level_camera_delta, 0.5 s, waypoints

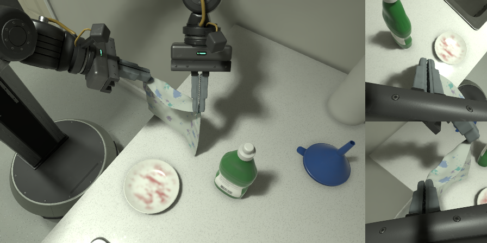R -82 461 391, 79 59 18, 22 0 -97, 2. L 36 460 310, -1 79 -61, -100 0 1, 2. Camera 651, 1 86 51, 100 -1 0

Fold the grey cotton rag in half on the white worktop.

R529552542500496500501 L529553543502506499498
